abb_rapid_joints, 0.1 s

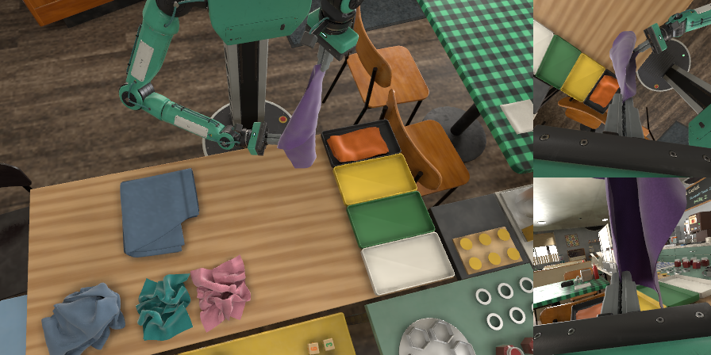R joints 9 34 -52 108 -4 23 -148, 452 12 215, 41 87 26, 91 -43 0, 2. L joints 136 25 -104 97 -49 92 3, 492 61 620, 0 0 -100, -91 -42 0, 2. Torso joints 782. Base. Camera 1034 -239 1293, -39 13 -91, 25 97 3
T_ROB_R: MoveAbsJ [8.9,33.5,-52.3,107.7,-3.8,22.7,-148.1], vmax, fine, tool0;
T_ROB_R: g_MoveTo 2.0;
T_ROB_L: MoveAbsJ [135.6,24.5,-104.4,97.0,-48.8,91.8,2.6], vmax, fine, tool0;
T_ROB_L: g_MoveTo 2.0;
Set_torso [781.9];
Set_base [0.0,0.0,0.0];

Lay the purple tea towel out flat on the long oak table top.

T_ROB_R: MoveAbsJ [12.0,37.1,-54.6,110.1,-3.6,19.7,-144.8], vmax, fine, tool0;
T_ROB_R: g_MoveTo 3.1;
T_ROB_L: MoveAbsJ [135.2,25.9,-104.1,98.4,-49.4,90.7,1.8], vmax, fine, tool0;
T_ROB_L: g_MoveTo 3.1;
Set_base [-0.1,0.0,0.0];
